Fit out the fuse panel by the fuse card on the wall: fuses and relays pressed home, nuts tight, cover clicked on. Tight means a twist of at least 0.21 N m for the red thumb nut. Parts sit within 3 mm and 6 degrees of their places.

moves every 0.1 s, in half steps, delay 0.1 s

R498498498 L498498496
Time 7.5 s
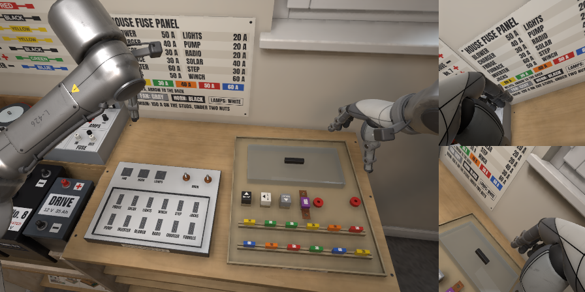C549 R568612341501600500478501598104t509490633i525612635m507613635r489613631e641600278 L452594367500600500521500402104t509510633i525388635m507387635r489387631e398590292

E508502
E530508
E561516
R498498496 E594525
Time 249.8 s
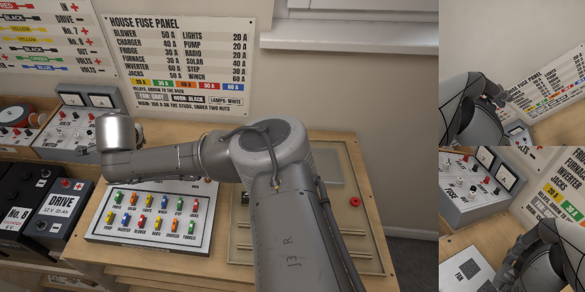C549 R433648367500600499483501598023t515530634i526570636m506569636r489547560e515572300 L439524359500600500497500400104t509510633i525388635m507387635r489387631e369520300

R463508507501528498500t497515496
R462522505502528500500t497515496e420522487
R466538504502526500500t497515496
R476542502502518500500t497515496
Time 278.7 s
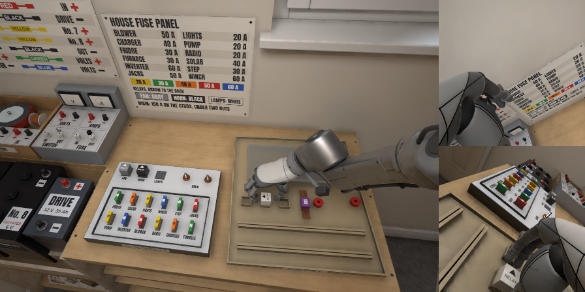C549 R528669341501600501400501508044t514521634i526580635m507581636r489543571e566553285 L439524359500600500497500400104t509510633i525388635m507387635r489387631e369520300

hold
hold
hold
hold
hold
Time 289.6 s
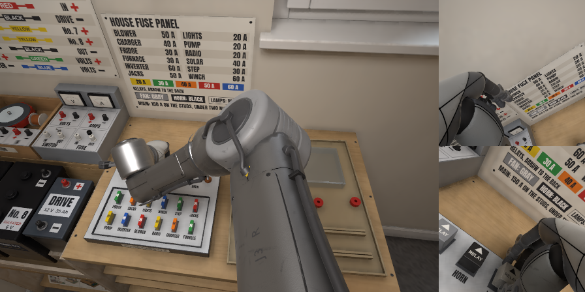C549 R449664366503600501511499599022t515531634i526569635m506569635r489546560e510563302 L439524359500600500497500400104t509510633i525388635m507387635r489387631e369520300

R503512497t501533487
R503514497t501533487
R501514498t501533487
R501516498t501532487
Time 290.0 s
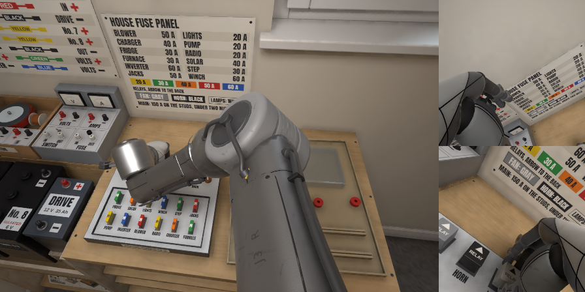C549 R449665366503600501511499599021t515531634i526569635m506569635r489546560e510563302 L439524359500600500497500400104t509510633i525388635m507387635r489387631e369520300

R501518498t501532487
R503516497t501532487
R503514497t501533487
Rt501533487
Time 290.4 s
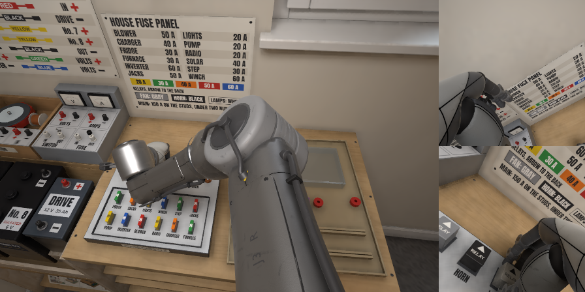C549 R449666366503600501511499599022t515531634i526569635m506568635r489546560e510564302 L439524359500600500497500400104t509510633i525388635m507387635r489387631e369520300

Rt501533487m500485493
Rt500533487
Rt500533488
Rt500529490i498487496m499487495
R501508498t499525492i498489497m499489496
R501504498t499523493i498490497m499490496
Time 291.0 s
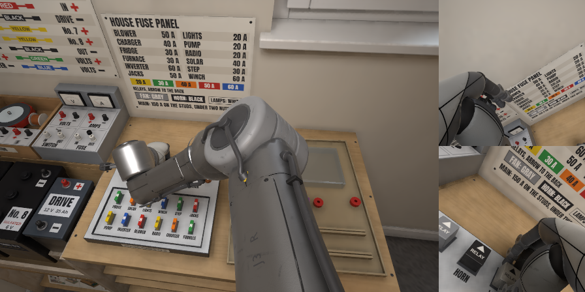C549 R449666366503600501512499599022t515530634i526569635m507568635r489546560e509565302 L439524359500600500497500400104t509510633i525388635m507387635r489387631e369520300

R501502498t498522493i498491497m499490496
R501498498t498521494m499491497
R501496496t498520494i499492498
R501496496t498519495m500492497
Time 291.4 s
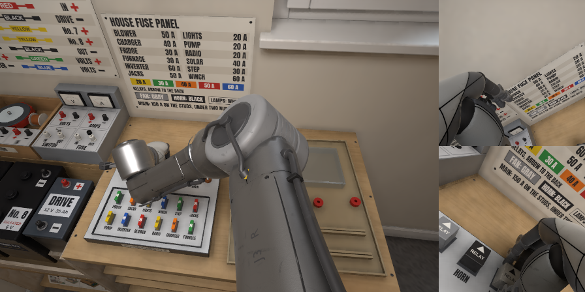C549 R448665366503600501511499599022t515530634i525569635m507569635r489546560e510564302 L439524359500600500497500400104t509510633i525388635m507387635r489387631e369520300

Rt498519495
Rt498518495
Rt498518495
R501496498t498518495
Rt498511497i499495499m500495498
R501498498t500502500i500499500m500499500
Rt500499500i500501500m500501500
hold
R501496498i500501500m500501500
R501488498t500499500i500501500m500501500
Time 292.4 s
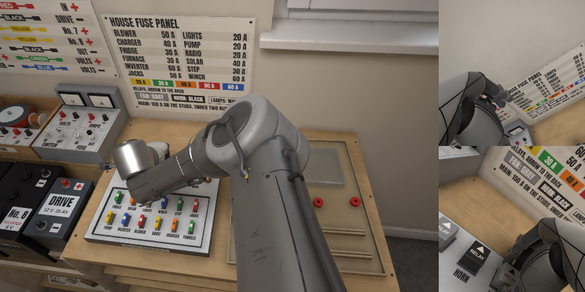C549 R449665366503600501511499599026t515528634i526571636m507571636r489546560e510564302 L439524359500600500497500400104t509510633i525388635m507387635r489387631e369520300

R501480498t499496500i500504500m500504500
R501472498t499492499i500508499m500508499r500498504e499480502
R501466498t499494500m500508500r500497507
R501464496i500505500r500497507
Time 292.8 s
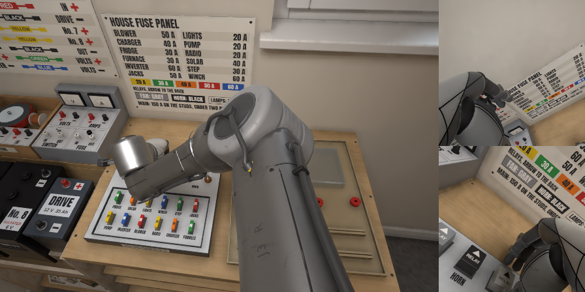C549 R449661366503600501511499599037t514523634i526577635m507576635r489545562e511561302 L439524359500600500497500400104t509510633i525388635m507387635r489387631e369520300

R501470498r500499506
R500482498t500501500r500500505
hold
hold
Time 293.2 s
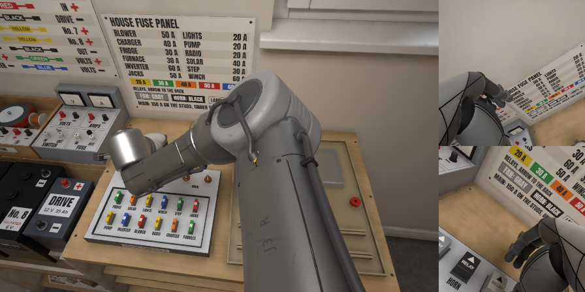C549 R449656366503600501511499599042t514521634i526580636m507580636r489543570e512557303 L439524359500600500497500400104t509510633i525388635m507387635r489387631e369520300

hold
R509494496500494500500t500501500i500499500m500499500
R517490494500488502500t500502500i500498500m500497500
R531482490499480502500m500498500
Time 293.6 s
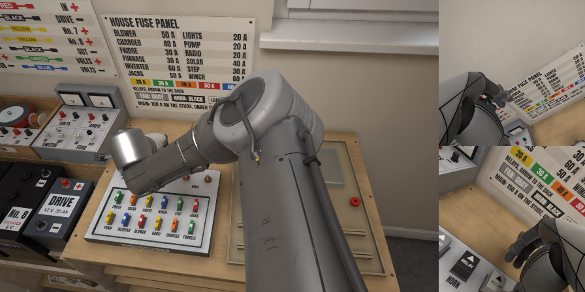C549 R450656366503600501509499600041t514522634i526579636m507579636r489543571e513556303 L439524359500600500497500400104t509510633i525388635m507387635r489387631e369520300

R545476489497474503500t500507499i500496499m499496499r500500499e555470498
R556482486497470503500t500502500i500497500m500498500r501500500
R564492484499466502500t500504499m500497499
R572498482498464500500t500499500m500499500r500500501
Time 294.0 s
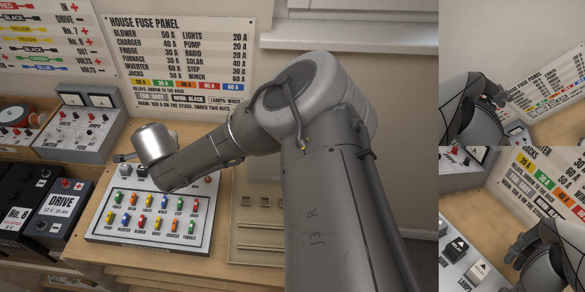C549 R459652363501600500489500599033t515527634i526576635m507576635r489543571e525551302 L439524359500600500497500400104t509510633i525388635m507387635r489387631e369520300

R579500480498464500500m500501500e579490480
R583500479500462500500m500501501
R587502476500462500500m500501500
R590502473499462502500
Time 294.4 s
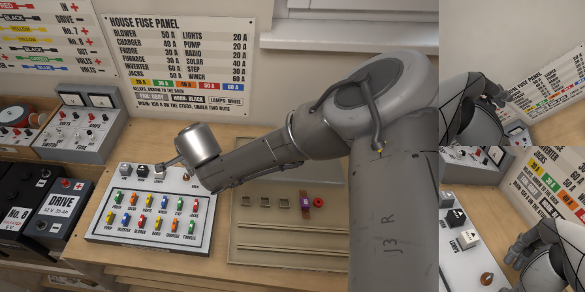C549 R475652359502600500463500593033t515526634i526575636m507576636r489543571e543548297 L439524359500600500497500400104t509510633i525388635m507387635r489387631e369519300

R595498474499460502500
R598498473498460500500
R601496474498460500500
R600498473498460500500
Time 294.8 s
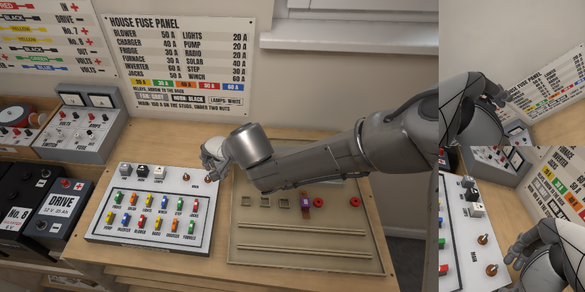C549 R495652354501600501438500578033t515526634i526575636m507576635r489543571e560546289 L439524359500600500497500400104t509510633i525388635m507387635r489387631e369520300

R602500472498462500500
R598502473498462500500
R595504478498462500500e529506476
R592502479500464500500
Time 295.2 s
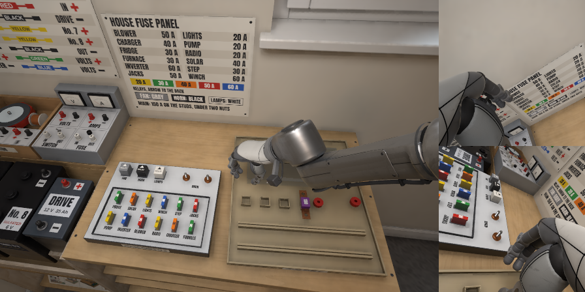C549 R516653349501600501418500558033t515526634i526575636m507576635r489543571e571544281 L439524359500600500497500400104t509510633i525388635m507387635r489387631e369520300

R588500480498466500500
R582498481498468500500
R578500480500470498500
R573500479500474498500e510520491
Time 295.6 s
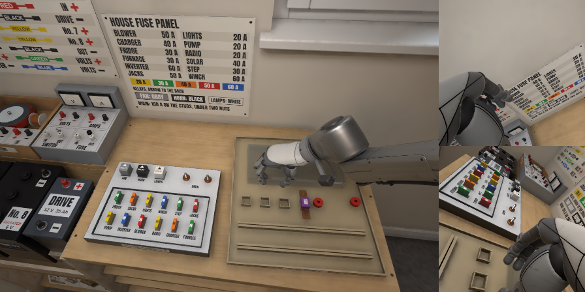C549 R534653345500600501407500536033t515526634i526575636m507576635r489543572e577545276 L440524359500600500497500400104t509510633i525388635m507387635r489387631e369520300

R565498481498476500500
R558500483498478500500e505530495
R550502487500480498500
R545516489500484498500
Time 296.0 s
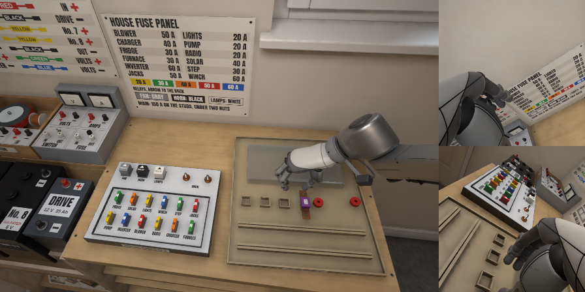C549 R548654341500600501402500519033t515526634i526575636m507576635r489543572e580549272 L439524359500600500497500400104t509510633i525388635m507387635r489387631e369520300

R538528488500486500500
R528544489498488500500
R519548493500492498500
R509542496
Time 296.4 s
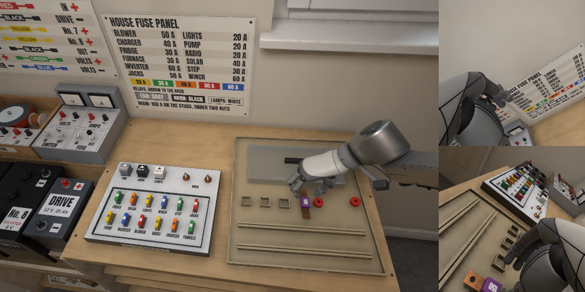C549 R556661339500600501400500509033t515526634i526575636m507576635r489543572e580556273 L440524359500600500497500400104t509510633i525388635m507387635r489387631e369520300

R503532495
R499522496
R497516497
R497510497500500500500
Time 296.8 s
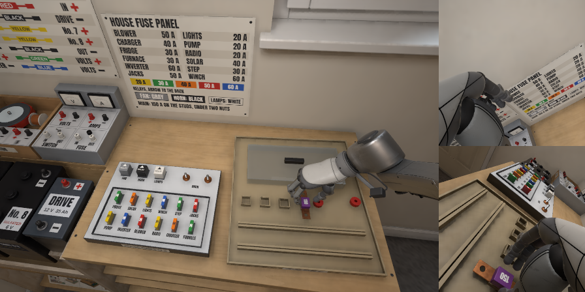C549 R557668339500600501400500509033t515526634i526575636m507576635r489543572e578563273 L440524359500600500497500400104t509510633i525388635m507387635r489387631e369520300

R498504499
hold
hold
hold
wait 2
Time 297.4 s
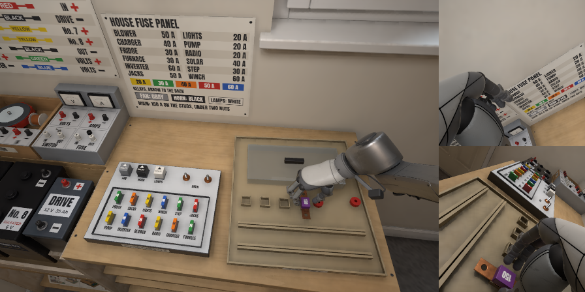C549 R557669339500600501400500509033t515526634i526575636m507576635r489543572e577564274 L439524359500600500497500400104t509510633i525388635m507387635r489387631e369520300

R495496497
hold
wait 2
R497502497t500502501i500498500m500497500
R497506495t500503500m500498500r500500499
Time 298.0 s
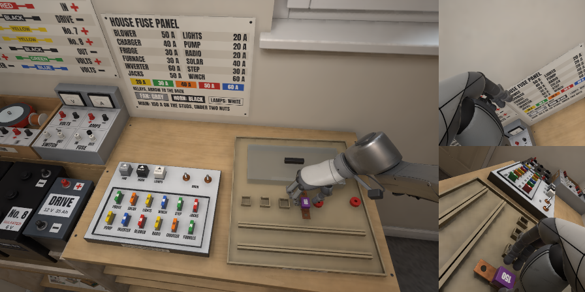C549 R557669339500600501400500509033t515526634i526575636m507576635r489543572e577564274 L439524359500600500497500400104t509510633i525388635m507387635r489387631e369520300

R497506495t500500501m500499500r500501500
R497504495t500501500r500501500
R497504495501500498500t500506499i500497499m500497499r500500499
Rt501512497i499494498m500495498r500500497
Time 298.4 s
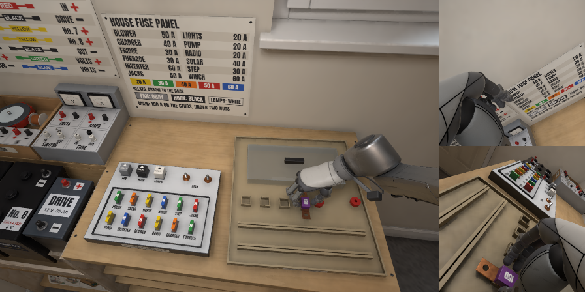C549 R556671339500600501400500509030t515527635i526573636m507574635r489544571e577565274 L440524359500600500497500400104t509510633i525388635m507387635r489387631e369520300

R497498497t501512497i499494498m500494498
Rt499497501i500501501m500501501r500500501
Rt499499501i500501501m500501501
Rt500506499i500498500m500498500r500500499
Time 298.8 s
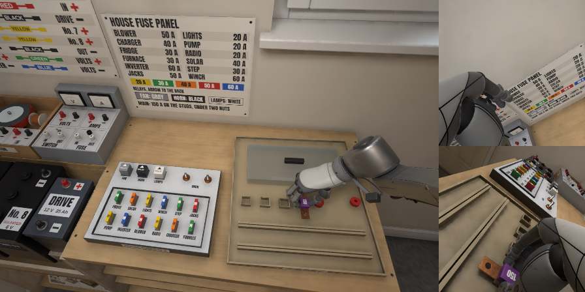C549 R556671338501600501400501509021t516533633i525571635m507571634r489544569e577565274 L440524359500600500497500400104t509510633i525388635m507387635r489387631e369520300

Rt501515496i499493498m500493498r500500497
Rt501515496i499492498
Rt501513496i499492498m499493498r500500497
Rt501513496r500500497
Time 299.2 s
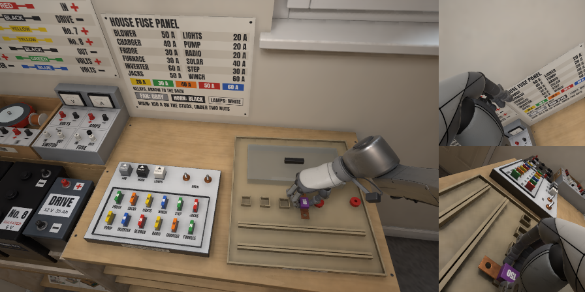C549 R556671338501600501400501509020t516535634i525571635m507570635r489544568e577565274 L440524359500600500497500400104t509510633i525388635m507387635r489387631e369520300

Rt501513496
Rt501513496r500501497
Rt500513496r500501497
Rt500513496
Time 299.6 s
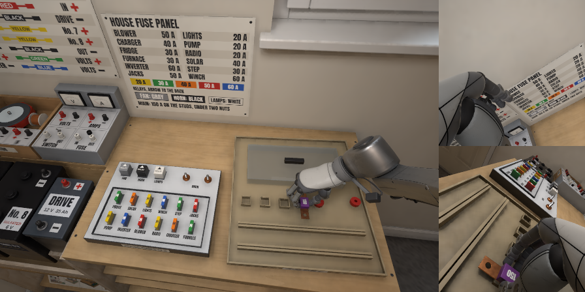C549 R556671338501600501400501509019t516535634i525570635m506570635r489544564e577565274 L439524359500600500497500400104t509510633i525388635m507387635r489387631e369520300

R498496499t500513496r500501498
R498492499t500513496r500501498
R497484497t500513496
R497474497t500513496r500501499
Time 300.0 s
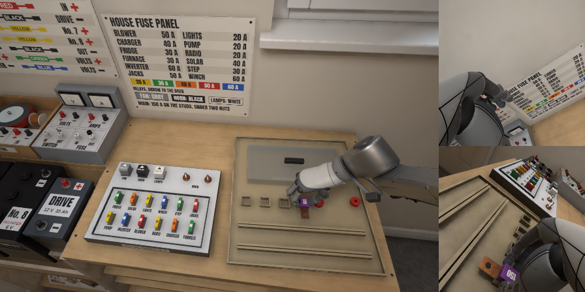C549 R556671339501600501400501509019t516535634i525570635m506570635r489546561e577565274 L440524359500600500497500400104t509510633i525388635m507387635r489387631e369520300

R495466497t500513496
R488446501500504500500t500513496
R474420503499512502500t500513496
R462414505499518502500t500513496
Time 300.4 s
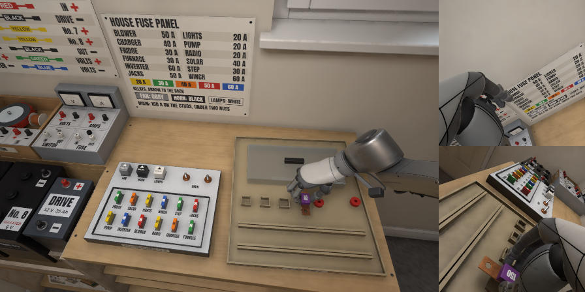C549 R555664339501600501400501510019t516535634i525570635m506570635r489546560e579559273 L440524359500600500497500400104t509510633i525388635m507387635r489387631e369520300

R454436507498522500500t500513496
R451464510500526500500t500513496
R452484512500526502500t500513496
R452494512500528502500t499513496
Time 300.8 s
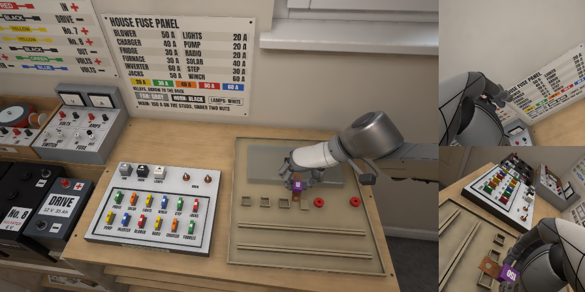C549 R546651341501600501403501526019t516535634i525570635m506570635r489546560e582547271 L439524359500600500497500400104t509510633i525388635m507387635r489387631e369520300

R449498511500530500500t499513496
R449498509500532500500t499513496
R447498509500534500500t499513496
R445498510502536500500t499513496
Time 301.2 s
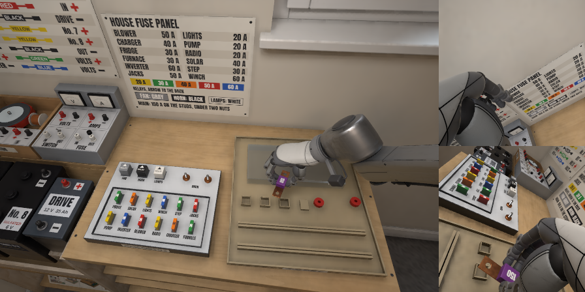C549 R536651344501600500411501546019t516535634i525570635m506570635r489546560e581545271 L440524359500600500497500400104t509510633i525388635m507387635r489387631e369520300

R443498510502538500500t499513496
R443498510502538500500t499513496
R443498512502538500500t499512496
R441498513502538500500t499512496
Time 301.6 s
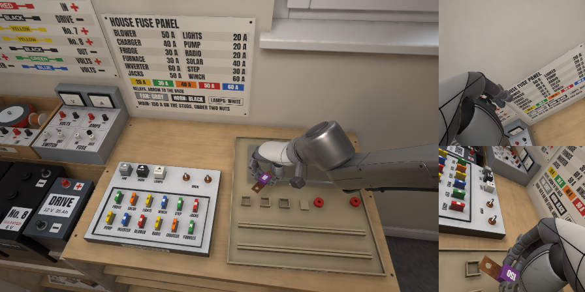C549 R525651347501600500427501569019t516535634i525570635m506570635r489546560e578543274 L439524359500600500497500400104t509510633i525388635m507387635r489387631e369520300

R439496511502538500500t499513496
R439496511502538500500t499513496
R439498513500538500500t499513496
R439498513500538500500t499513496
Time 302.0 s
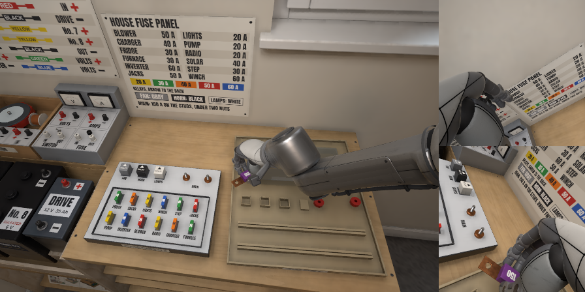C549 R513651350501600500450501586019t516534634i525570635m506570635r489546560e572542280 L439524359500600500497500400104t509510633i525388635m507387635r489387631e369520300

R439498511502536500500t498513496
R441498511501534498500t498513496
R441496513501534498500t498513496
R443496512502532500500t498513496e437502537
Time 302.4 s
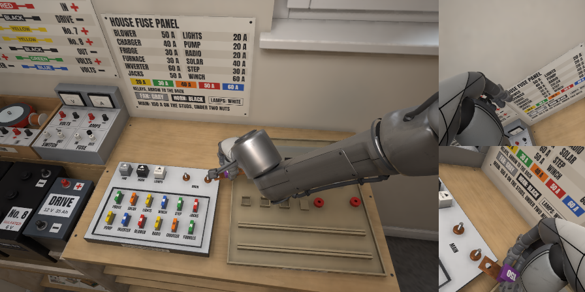C549 R500651354500600499475501597019t516534634i525570635m506570635r489546560e562542288 L439524359500600500497500400104t509510633i525388635m507387635r489387631e369520300

R445498510500528500500t498513496
R447498509500526498500t498513496
R449498509501524498500t498513496
R449504509501522498500t498513496
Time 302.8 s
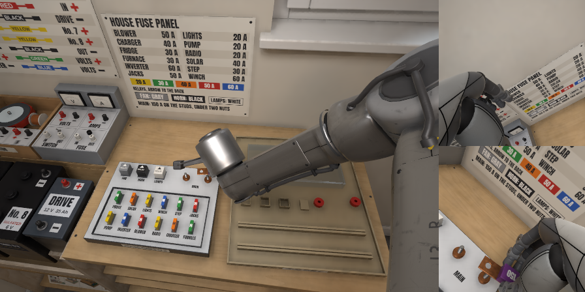C549 R489651357500600499496501600019t516534634i525570635m506570635r489546560e550543294 L439524359500600500497500400104t509510633i525388635m507387635r489387631e369520300

R447512511500520500500t498513496
R455518509500516500500t498513496e443526521
R474522504502510500500t498513496
R488520501502504500500t498513496
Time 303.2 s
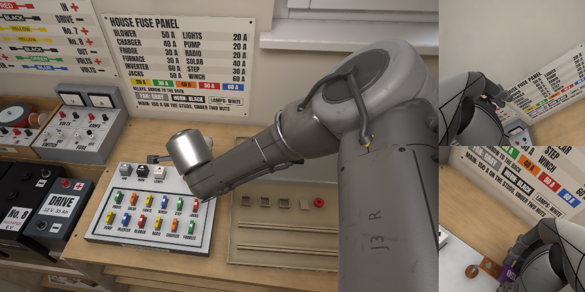C549 R479654359500600499511501599019t516534634i525570635m506570635r489546560e538547299 L439524359500600500497500400104t509510633i525388635m507387635r489387631e369520300

R497518497t497512496m500493497
R501512498t497512496
Rt497513496
R500502498t497513496m500494498
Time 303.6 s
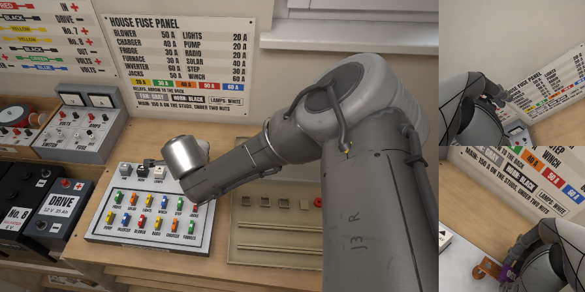C549 R478658360501600499513501599019t516534634i525570635m506569634r489546560e536551299 L439524359500600500497500400104t509510633i525388635m507387635r489387631e369520300

Rt497513496
Rt497513496
Rt497513496
Rt497513496
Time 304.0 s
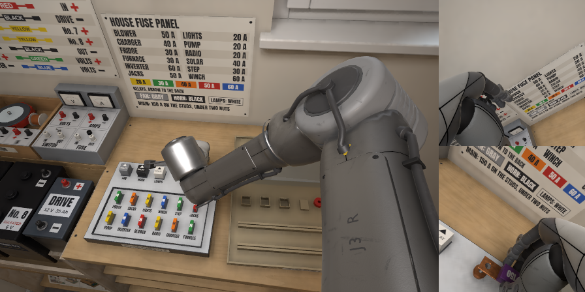C549 R477658360500600499513501599019t516534634i525569635m507569634r489546560e536551299 L439524359500600500497500400104t509510633i525388635m507387635r489387631e369520300

Rt497513496
Rt497513496
Rt497513496
R501498498t497513496
R503498497t497513496
Rt497513496
Rt497513496
Rt497513496
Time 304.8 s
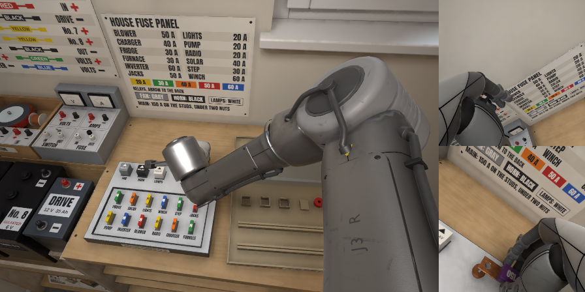C549 R478658360500600499513501599019t516534634i525569635m507569634r489546560e537551299 L439524359500600500497500400104t509510633i525388635m507387635r489387631e369520300

Rt497513496
Rt497513496
R498498499504498499500t496513496
R496498499506496499500t496513496
R496500499506496499500t496513496
R496500499506496499500t496513496
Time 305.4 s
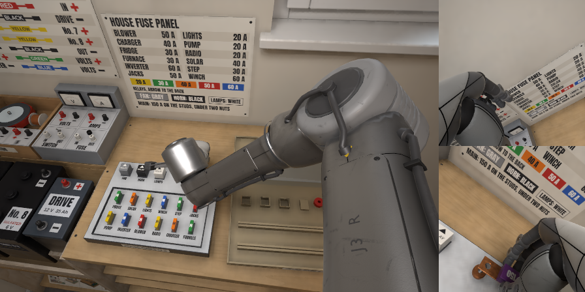C549 R477658360501600501512498599019t516534634i525569635m507569634r489546560e537552299 L439524359500600500497500400104t509510633i525388635m507387635r489387631e369520300

R498500499t496513496e490502502
Rt496513496
R500502498t496513496
Rt496513496
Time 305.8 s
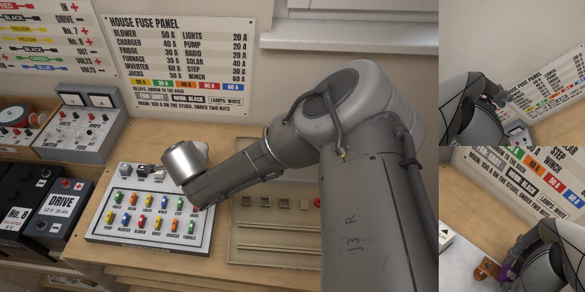C549 R477659360502600504510496599019t516534634i525569635m507569634r489546560e536552299 L439524359500600500497500400104t509510633i525388635m507387635r489387631e369519300

R501502498t496513496
R501502498t496513496
R501504496t496513496
R499504496t496513496
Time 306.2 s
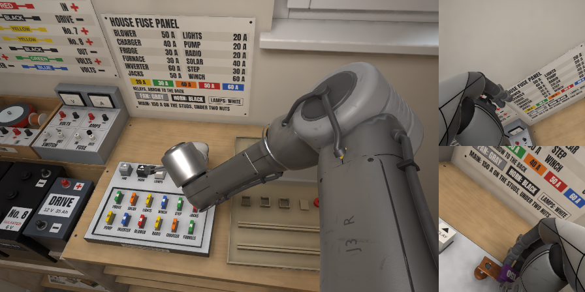C549 R477660360502600504510496599019t516534634i525569635m507569634r489546560e536553299 L439524359500600500497500400104t509510633i525388635m507387635r489387631e369519300

R501506498t496513496
R501508498t496513496
R500508498t496513496
R500506498t496513496
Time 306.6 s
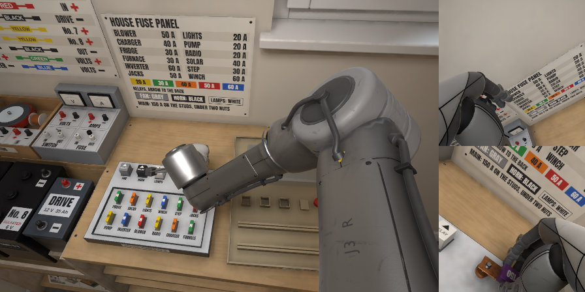C549 R477662360502600504510496599019t516534634i525570635m507569635r489546560e536554299 L439524359500600500497500400104t509510633i525388635m507387635r489387631e369519300

R500506498t496513496
R500506498t496513496
R499506496t496513496
R499506496t496513496
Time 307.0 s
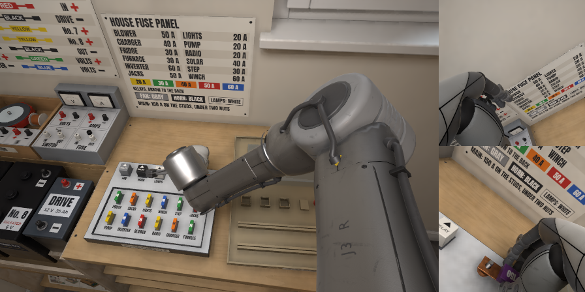C549 R477663360502600504510496599019t516534634i525570635m507569635r489546560e535556299 L439524359500600500497500400104t509510633i525388635m507387635r489387631e369519300

R501504496t495513496
R501504496t495513496
R500502498t495513496
R500502498t495513496
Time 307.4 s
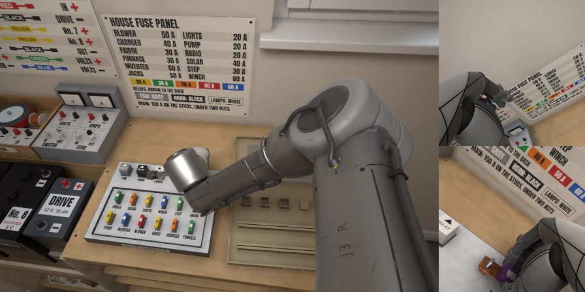C549 R477665360502600504510496599019t516534634i525570635m507569635r489546560e535557299 L439524359500600500497500400104t509510633i525388635m507387635r489387631e369519300

Rt495513496
Rt495512496
Rt495512496
Rt495512496
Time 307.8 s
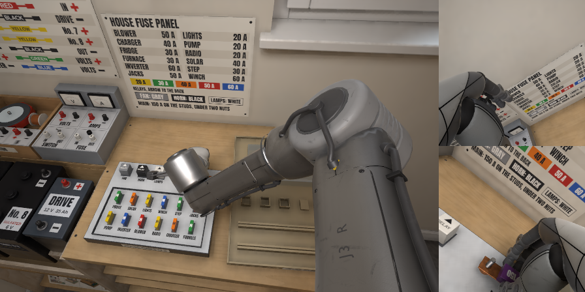C549 R477665360502600504510496599019t516534633i525570635m507569635r489546560e535558299 L439524359500600500497500400104t509510633i525388635m507387635r489387631e369519300

Rt496509497i500495499m500495498
R500502498t499503499i500498499m500498499
Rt500499500i500501500m500501500
hold
R499500496t500499500i500501500m500501500
R499490496t500499500i500501500m500501500
